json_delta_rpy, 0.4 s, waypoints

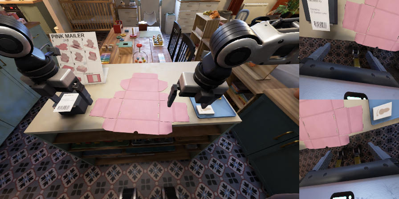R 345 -137 190, 15 8 -98, -2 -100 -9, 110. L 372 257 192, 9 -1 -100, -11 -99 0, 110. Base. Camera 118 -3 476, 66 -2 -75, -3 -100 0

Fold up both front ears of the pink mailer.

{"right": {"position": {"x": -16.4, "y": -16.3, "z": 2.3}, "rotation": {"roll": -4.9, "pitch": 3.5, "yaw": -4.4}}, "left": {"position": {"x": 0.0, "y": 0.1, "z": 0.0}}, "base": {"forward": 0.0, "left": 0.1, "turn_left": 0.0}}
